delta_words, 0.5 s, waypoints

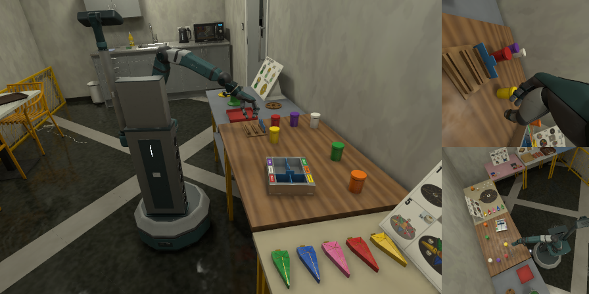R 125 548 1269, 10 87 -48, 98 0 21, 20, tips 15 30 124, 21 64 126, 4 64 126. Base. Camera 691, -3 50 87, 100 6 0

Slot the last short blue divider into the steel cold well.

R right 0 tipaway 0t500500500 B595498480
